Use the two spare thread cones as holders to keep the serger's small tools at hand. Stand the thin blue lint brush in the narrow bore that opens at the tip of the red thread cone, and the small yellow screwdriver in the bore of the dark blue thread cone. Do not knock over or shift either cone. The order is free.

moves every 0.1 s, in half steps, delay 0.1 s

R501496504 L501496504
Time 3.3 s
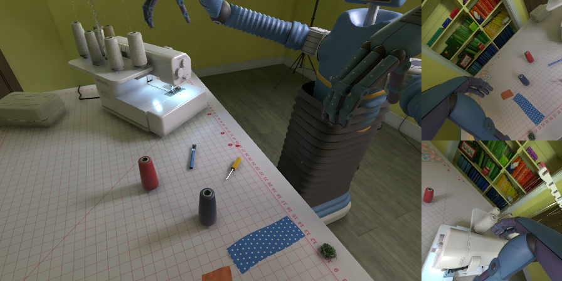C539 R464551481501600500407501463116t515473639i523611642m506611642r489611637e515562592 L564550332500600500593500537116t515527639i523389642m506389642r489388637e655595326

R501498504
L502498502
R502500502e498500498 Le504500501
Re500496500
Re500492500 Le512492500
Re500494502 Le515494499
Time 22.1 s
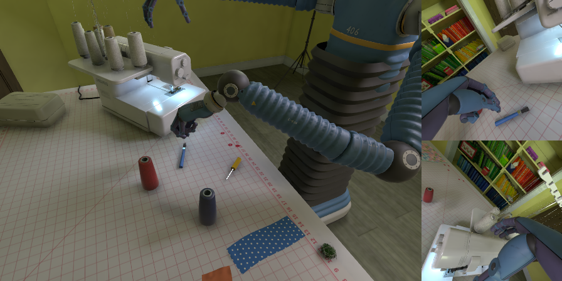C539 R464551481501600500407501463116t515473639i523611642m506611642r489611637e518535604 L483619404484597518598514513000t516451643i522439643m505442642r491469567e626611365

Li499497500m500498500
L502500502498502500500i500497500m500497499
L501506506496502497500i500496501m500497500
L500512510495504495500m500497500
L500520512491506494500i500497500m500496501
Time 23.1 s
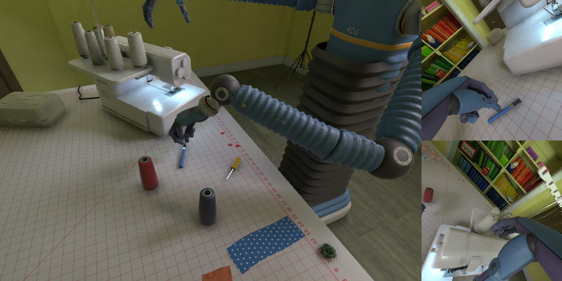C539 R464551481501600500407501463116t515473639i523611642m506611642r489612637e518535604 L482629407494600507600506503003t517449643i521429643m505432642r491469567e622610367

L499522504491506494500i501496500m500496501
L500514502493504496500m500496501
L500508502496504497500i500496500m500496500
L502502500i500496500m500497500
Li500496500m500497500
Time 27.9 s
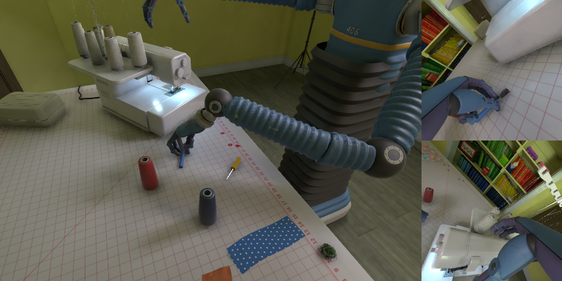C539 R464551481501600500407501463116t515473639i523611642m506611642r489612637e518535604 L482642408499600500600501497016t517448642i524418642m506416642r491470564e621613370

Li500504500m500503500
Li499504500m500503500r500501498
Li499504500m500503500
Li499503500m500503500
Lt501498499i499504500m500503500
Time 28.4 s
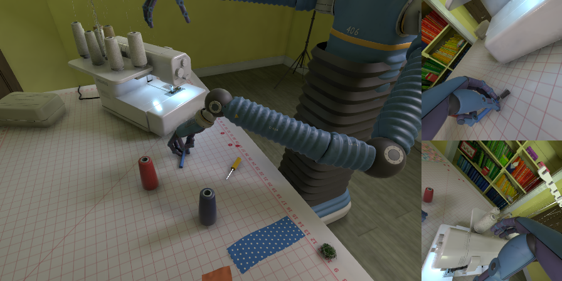C539 R464551481501600500407501463116t515473639i523611642m506611642r489611637e518535604 L482642408499600500600501497011t517449643i524423642m506422642r491471561e621613370

Lt501496499m500503500
Lt501496499i500504500m500504500
Li500505499
Lm500504500
L502498500i500505499m500504499
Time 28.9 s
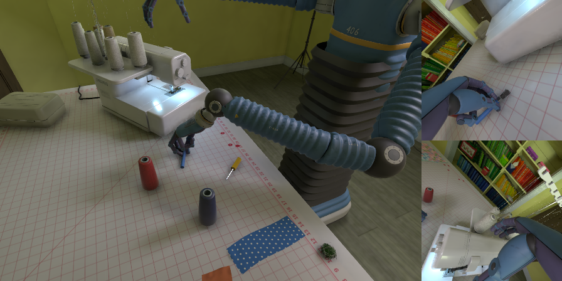C539 R464551481501600500407501463116t515473639i523611642m506611642r489612637e518535604 L482642408499600500600501497008t517449642i523425643m506425643r491472561e621613370

Lm500505499
Lt500496499
hold
Lt500496499i500504499m499504499
hold
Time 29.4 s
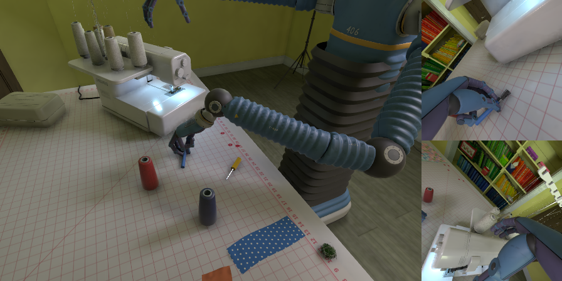C539 R464551481501600500407501463116t515473639i523611642m506611642r489612637e518535604 L482642408499600500600501497008t517451642i524427642m506427642r491472561e621613370

hold
hold
hold
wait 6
L502494500
L504492501
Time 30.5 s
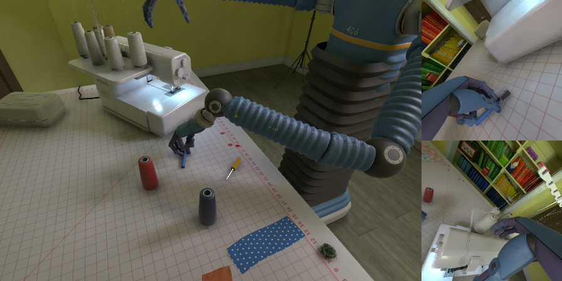C539 R464551481501600500407501463116t515473639i523611642m506611642r489612637e518535604 L482642408499600500600501497008t517451642i524428642m505428642r491472561e621613370

L504490501
L504490499
L502488498
L502488498
L502486500
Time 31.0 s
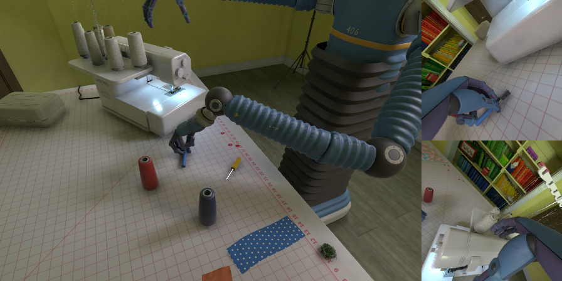C539 R464551481501600500407501463116t515473639i523611642m506611642r489612637e518535604 L482641408500600500600500497008t517451643i524428642m505428642r491472561e621612370

L502486500
L502486500
L500488500
L500488500
L502488500
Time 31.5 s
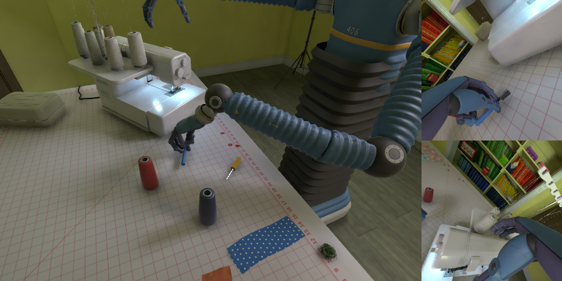C539 R464551481501600500407501463116t515473639i523611642m506611642r489611637e518535604 L482638408500600500600500497008t517451643i524428642m505428642r491472561e620611370

L502488498
L502486498
L504486501
L504488501
L502492498
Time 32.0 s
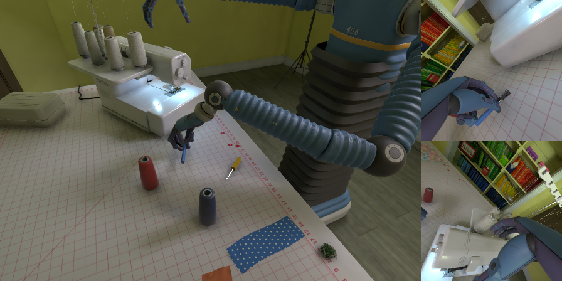C539 R464551481501600500407501463116t515473639i523611642m506611642r489612637e518535604 L482636408499600500600501497008t517451643i524428642m505428642r491472561e620610369

L502492498
hold
L502494498
hold
hold
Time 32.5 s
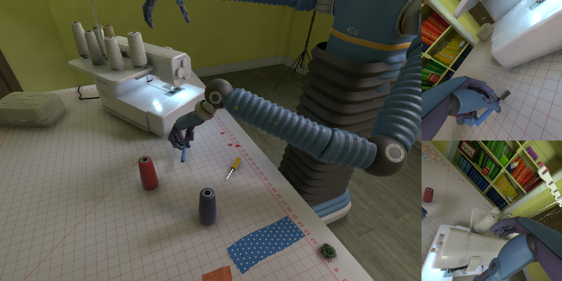C539 R464551481501600500407501463116t515473639i523611642m506611642r489612637e518535604 L482635408500600500600500497008t517451643i524428642m505428642r491472561e620610369

L502496500
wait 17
L504494501500498500500
L504492501502498502500
L504488501505496505500
L504484499507494505500
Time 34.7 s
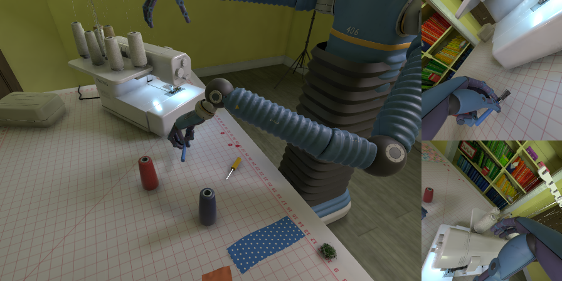C539 R464551481501600500407501463116t515473639i523611642m506611642r489612637e518535604 L482634408499600501600501498008t517451643i524428642m505428642r491472561e620610369

L505478497509492508500
L503474494513492509500
L504472493514490511500
L502472492512490511500
L502472492512488511500
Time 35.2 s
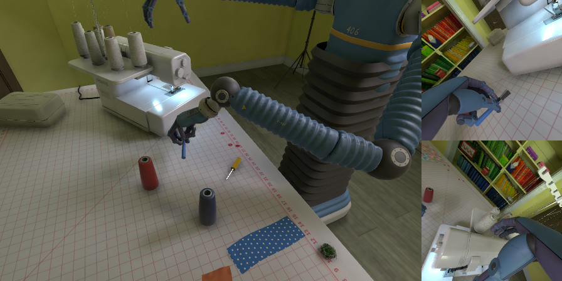C539 R464551481501600500407501463116t515473639i523611642m506611642r489612637e518535604 L482629408490599511599509507008t517451643i524428642m505428642r491472561e623612368

L502472492514488511500
L500472492514490511500
L499472494512490511500
L497472493512488511500
L498474491512488511500
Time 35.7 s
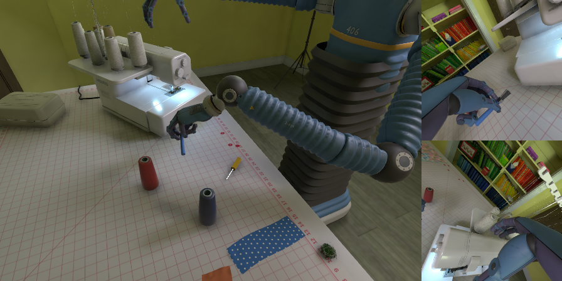C539 R464551481501600500407501463116t515473639i523611642m506611642r489612637e518535604 L481622407480596521597517518008t517451643i524428642m505428642r491472561e626615368

L500474490514490511500
L500474488514490511500
L498472487512490511500
L498474489512490511500
L496476487514488511500
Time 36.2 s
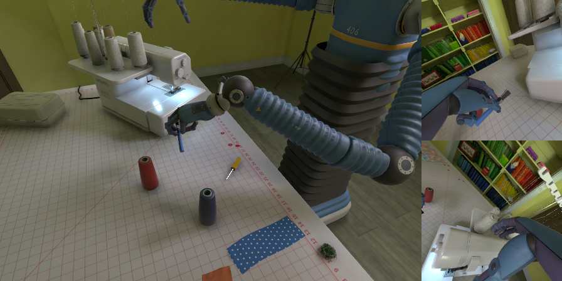C539 R464551481501600500407501463116t515473639i523611642m506611642r489611637e518535604 L479615404468590529593523530008t517451643i524428642m505428642r491472561e629619369

L494478487514488511500
L492474486512490511500e503508507
L495476485512490511500e503508507
L495476483512488513500e502514511
L496480487514488511500
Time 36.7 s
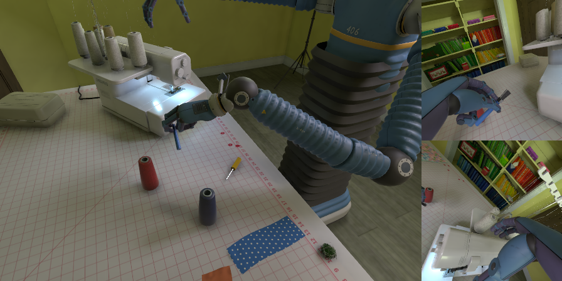C539 R464550481501600500407501463116t515473639i523611642m506611642r489611637e518535604 L477610401457582536587527542008t517451643i524428642m505428642r491472561e631622371

L494480487514488511500
L494478487512490511500
L494480487512490511500
L493482484514488511500
L493484484514488513500
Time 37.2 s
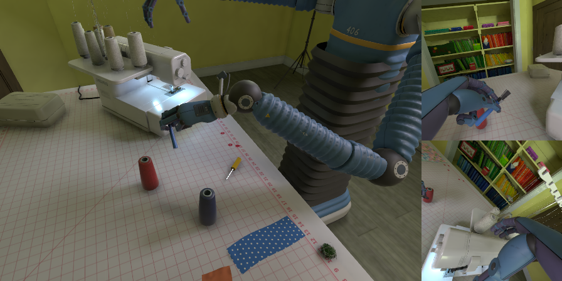C539 R464551481501600500407501463116t515473639i523611642m506611642r489611637e518535604 L474605397445573541579529554008t517451643i524428642m505428642r491472561e632626374

L493482484512490513500
L492484486512490511500
L493484484514488511500
L493484484514488511500
L491484486512488511500
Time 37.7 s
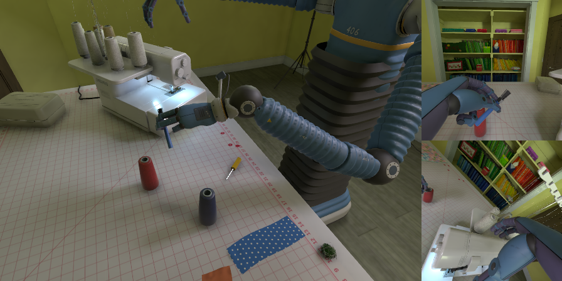C539 R464551481501600500407501463116t515473639i523611642m506611642r489612637e518535604 L471601393434561543570529565008t517451643i524428642m505428642r491472561e632631380

L492486486512488511500
L492488486512490511500
L493490484512490511500
L492490486514488511500
L492490486514488511500
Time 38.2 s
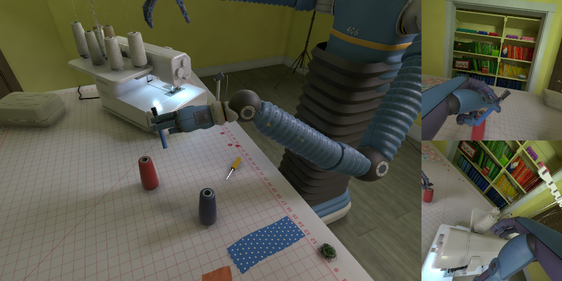C539 R464551481501600500407501463116t515473639i523611642m506611642r489612637e518535604 L467598389425550543561527575008t517451643i524428642m505428642r491472561e630636387

L493490484512488511500
L493490484512488513500
L492492486514488513500
L492492486514488511500
L492494486512488511500e485510536
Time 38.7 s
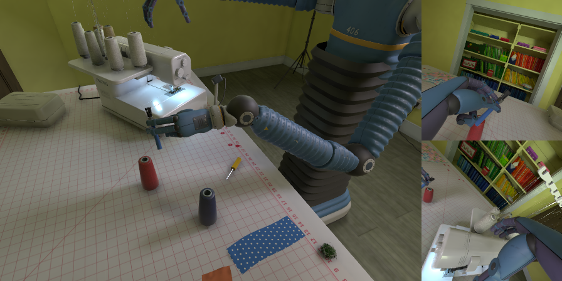C539 R464551481501600500407501463116t515473639i523611642m506611642r489612637e518535604 L464595385416537540550523584008t517451643i524428642m505428642r491472561e628641398

L492496486512490511500e490504520
L493496484514490511500e494500511
L493498484514488511500e494500509
L494500487512488511500e494502511
L494500489512488511500e493504513
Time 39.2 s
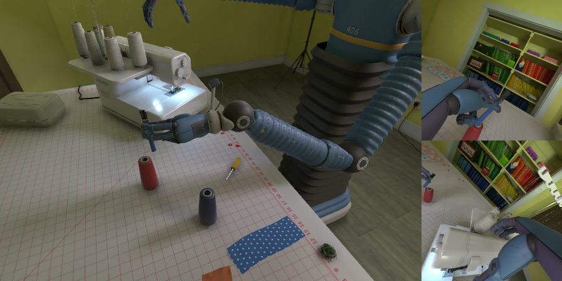C539 R464550482501600500407501463116t515473639i523611642m506611642r489612637e518535604 L461595382409524535539517590008t517451643i524428642m505428642r491472561e626643403

L494500489514488511500e491504517
L492502488514488511500e490502520
L490502488512490511500e487502524
L492500486512490511500e484502529
L494504487512490511500e483506533
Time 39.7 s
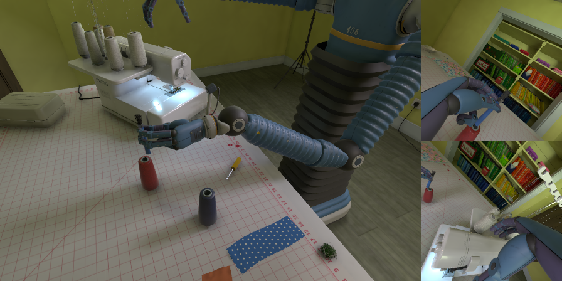C539 R464550482501600500407501463116t515473639i523611642m506611642r489612637e518535604 L458595378405511528529509595008t517451643i524428642m505428642r491472561e625644407

L495504493510490510500e486504532
L497504495509492508500
L499500496
L500502498504496503500
hold
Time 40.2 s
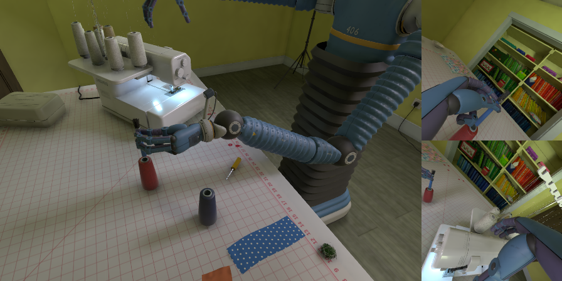C539 R464551482501600500407501463116t515473639i523611642m506611642r489612637e518535604 L456596376403503523523503597008t517451643i524428642m505428642r491472561e622645414

hold
hold
hold
Le502494480
Le509488453
Le515482436
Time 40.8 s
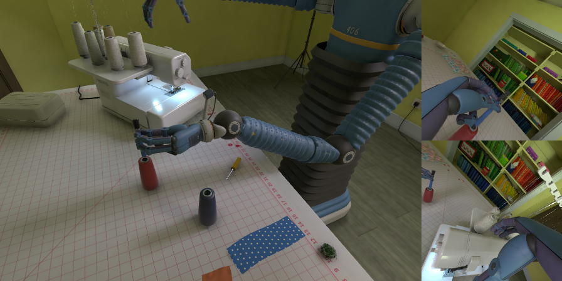C539 R464551482501600500407501463116t515473639i523611642m506611642r489612637e518535604 L456597377402503521522503598008t517451643i524428642m505428642r491472561e622645414

Le514476429
L502494498e514472429
Le512468429
Le512466429
Le510460429
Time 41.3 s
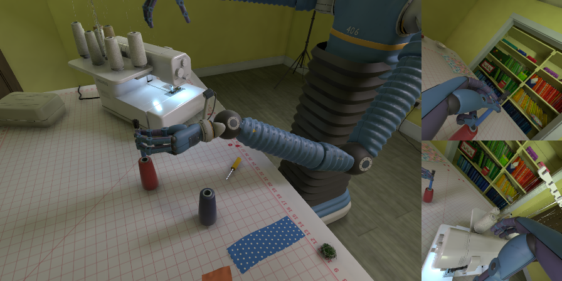C539 R464551481501600500407501463116t515473639i523611642m506611642r489612637e518535604 L456596377402502521521503598008t517451643i524428642m505428642r491472561e627640397

Le510456431
Le506462446
hold
hold
hold
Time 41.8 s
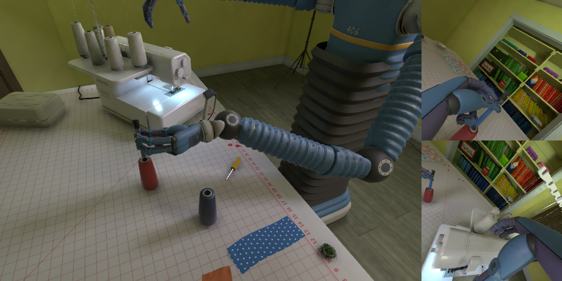C539 R464551481501600500407501463116t515473639i523611642m506611642r489612637e518535604 L456596376402502521521503598008t517451643i524428642m505428642r491472561e630632382

hold
hold
L502498498
L502500498
L502502500
L502502500
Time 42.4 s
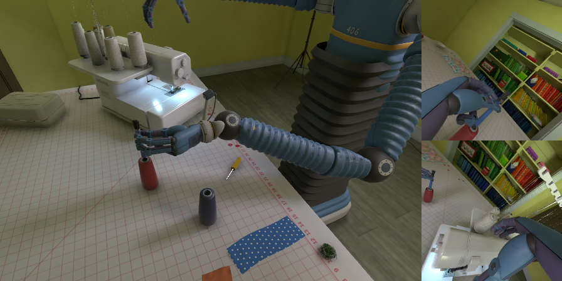C539 R464551481501600500407501463116t515473639i523611642m506611642r489612637e518535604 L456597376402503522522503598008t517451643i524428642m505428642r491472561e630632382

L502502500
L504502499
L504502499
L504502499
L502500500
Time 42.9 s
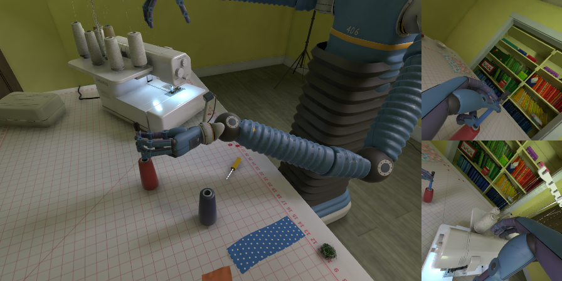C539 R464551481501600500407501463116t515473639i523611642m506611642r489612637e518535604 L456598376402503522522503598008t517451643i524428642m505428642r491472561e630633383

hold
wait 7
L504498499
hold
L502498498
L502498500
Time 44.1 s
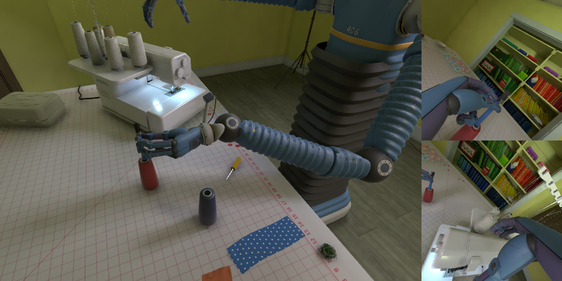C539 R464551481501600500407501463116t515473639i523611642m506611642r489611637e518535604 L456599376402503522522503598008t517451643i524428642m505428642r491472561e630633383

L502500500
L502500500
L504500501
hold
L504500501
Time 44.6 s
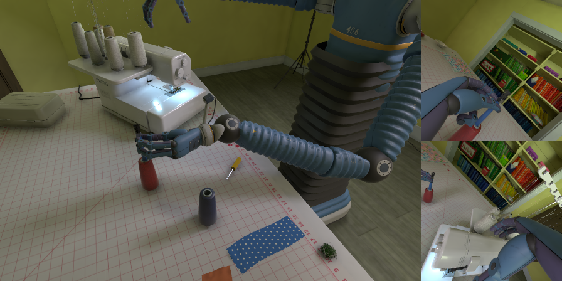C539 R464551481501600500407501463116t515473639i523611642m506611642r489611637e518535604 L456600376402503522522503598008t517451643i524428642m505428642r491472561e630633384

L504500499
L504502499e498496498
Le496496497
L502498498
L502500500
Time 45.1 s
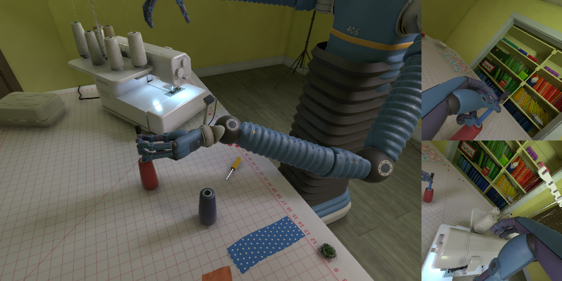C539 R464551481501600500407501463116t515473639i523611642m506611642r489612637e518535604 L456601376402503521522503598008t517451643i524428642m505428642r491472561e631633383

L502500500
L502500500
L502500498
L502500498
L502500498
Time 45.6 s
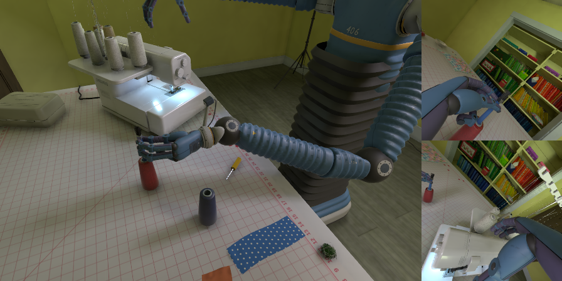C539 R464551481501600500407501463116t515473639i523611642m506611642r489612637e518535604 L456602376402503522522503598008t517451643i524428642m505428642r491472561e631634384

L502500498
hold
L502500498
L500500498
hold
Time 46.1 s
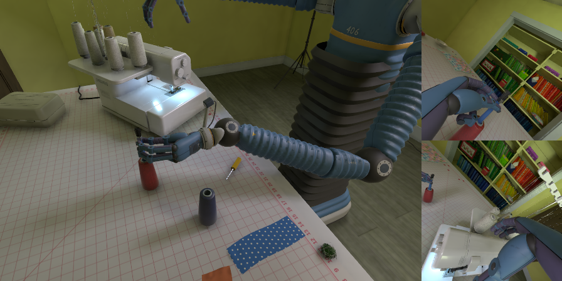C539 R464551481501600500407501463116t515473639i523611642m506611642r489612637e518535604 L456603376402503522522503598008t517451643i524428642m505428642r491472561e631634384

L502498500
L504500501
hold
L504498499
hold
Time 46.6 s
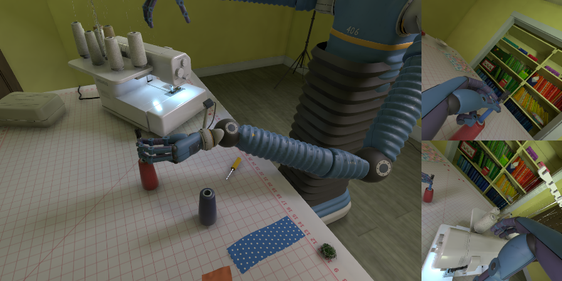C539 R464551481501600500407501463116t515473639i523611642m506611642r489612637e518535604 L456604376402503522522503598008t517451643i524428642m505428642r491472561e631634385

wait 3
L502498500
hold
L504500499
L504500499
L502500500
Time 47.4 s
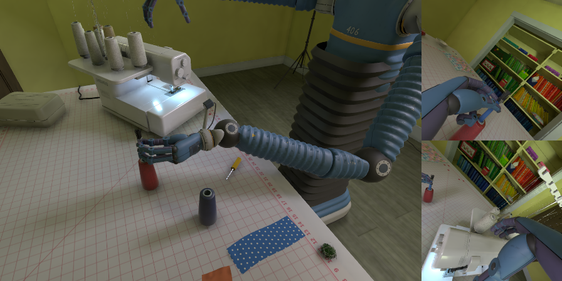C539 R464551481501600500407501463116t515473639i523611642m506611642r489612637e518535604 L456604376402503522522503598008t517451643i524428642m505428642r491472561e631635385

L502500500
L502500500
L502500500
L502500498
L504500499
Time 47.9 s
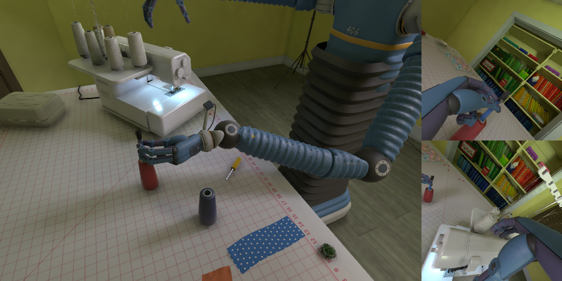C539 R464551481501600500407501463116t515473639i523611642m506611642r489612637e518535604 L456605376402503522522503598008t517451643i524428642m505428642r491472561e631635386

L504502501
L504502501
L504502501
L504500501
L502500500
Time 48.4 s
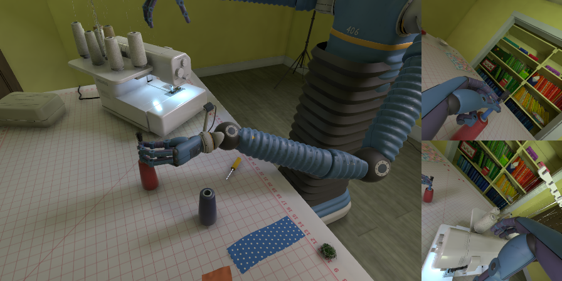C539 R464551481501600500407501463116t515473639i523611642m506611642r489611637e518535604 L456607376402503521522503598008t517451643i524428642m505428642r491472561e632636386

L502502498
L504502499
L504502501
L504500501
L504502499
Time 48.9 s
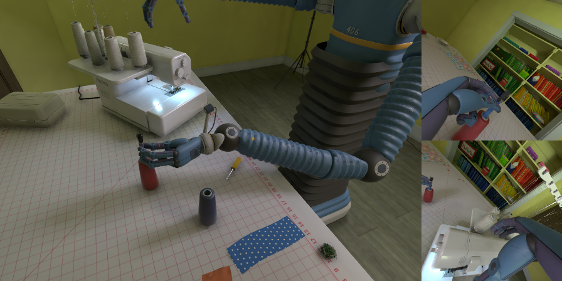C539 R464551481501600500407501463116t515473639i523611642m506611642r489611637e518535604 L456608376402503522522503598008t517451643i524428642m505428642r491472561e632637387

hold
L504500499
L502500498
L502500498
L504500501e496496497
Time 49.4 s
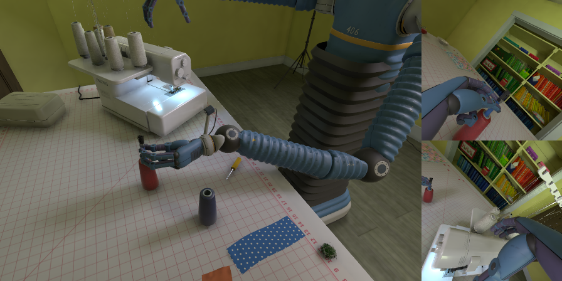C539 R464551481501600500407501463116t515473639i523611642m506611642r489612637e518535604 L457609376402503522522503598008t517451643i524428642m505428642r491472561e632637388

L504500501e496496497
L502498498e495498503
L502500498
L502502498
L502502500
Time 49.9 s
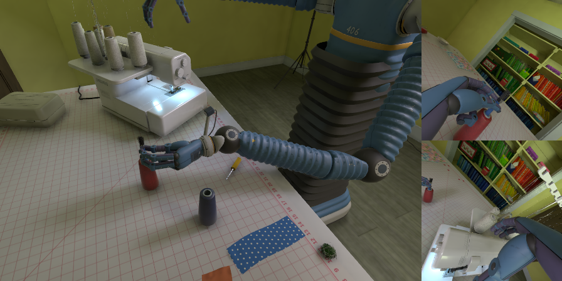C539 R464550481501600500407501463116t515473639i523611642m506611642r489612637e518535604 L457610376402503522522503598008t517451643i524428642m505428642r491472561e633637387

L502500500
L504500501
L504500501
L502500502
L502500500
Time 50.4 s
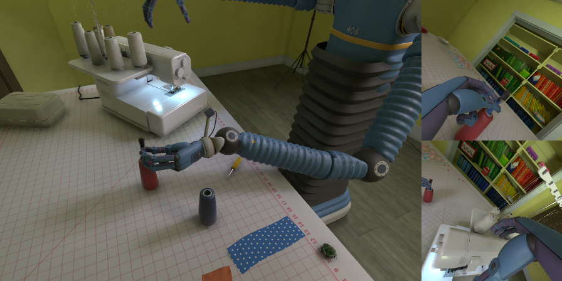C539 R464551481501600500407501463116t515473639i523611642m506611642r489612637e518535604 L457611376402503522522503598008t517451643i524428642m505428642r491472561e633638388

L502500500
hold
L504498501
hold
hold
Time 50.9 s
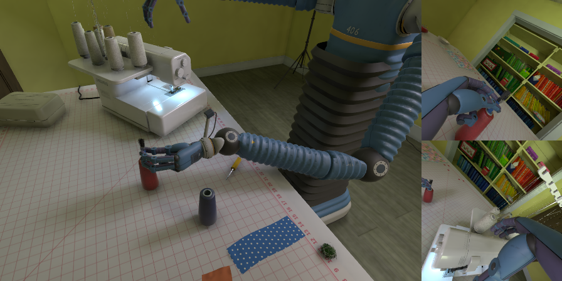C539 R464551481501600500407501463116t515473639i523611642m506611642r489612637e518535604 L457612376402503522522503598008t517451643i524428642m505428642r491472561e633638389

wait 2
L502496498
hold
L500498498
hold
L500498500
L500496500
L500496500
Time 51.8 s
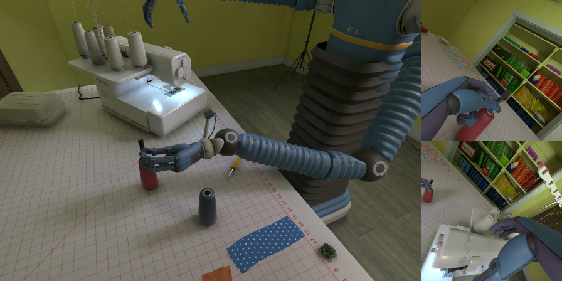C539 R464551481501600500407501463116t515473639i523611642m506611642r489612637e518535604 L456613376402503522522503598008t517451643i524428642m505428642r491472561e633638389

L500496498
hold
hold
hold
Lt498509501i499495501m500496501
Lt498511501m499495501
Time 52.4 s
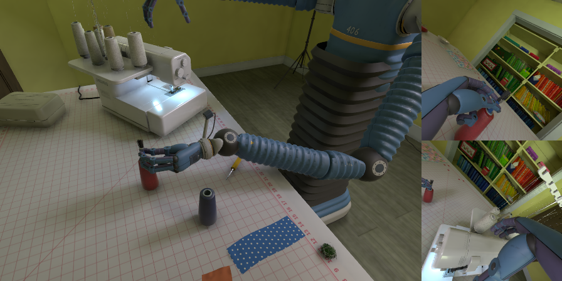C539 R464551481501600500407501463116t515473639i523611642m506611642r489611637e518535604 L456613376402503522522503598008t517451643i524428642m505428642r491472561e632638389

Lt498511501i499495501
Lt499501500i499495500m500496500
Lt500496500i500495501m501496500
Lt501494500i500495500
Li500496500m501496500
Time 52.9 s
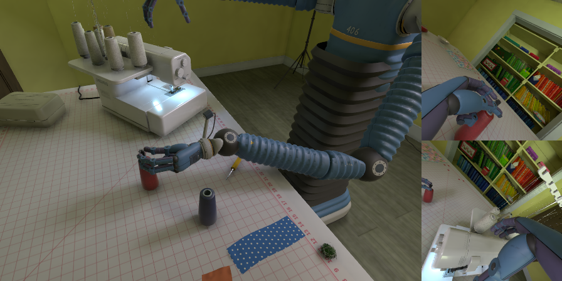C539 R464551481501600500407501463116t515473639i523611642m506611642r489612637e518535604 L456613376402503522522503598024t514460643i522420643m505421643r491472561e632638389

Li500497500m500496500
Li500496500m500496500
Li500496500m500496500
Lm500496500
Li500497500
